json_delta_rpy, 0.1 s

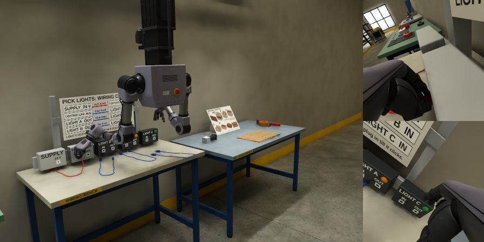R 380 -269 243, 0 0 -100, 100 0 0, 96, tips 15 -12 123, 26 105 124, 5 106 125, -16 106 122, -40 102 103. L 473 389 69, 25 9 -96, 17 -98 -5, 8, tips 14 -37 124, 22 -60 126, 5 -58 126, -12 -43 55, -28 -40 51. Base. Camera -1439 1150 677, 72 -66 -19, -68 -73 -3

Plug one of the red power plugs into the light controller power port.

{"left": {"position": {"x": -4.6, "y": 0.9, "z": -3.0}, "rotation": {"roll": 0.1, "pitch": 0.6, "yaw": 0.4}, "grip": 0.00}, "base": {"forward": 0.2, "left": 0.0, "turn_left": 0.0}}
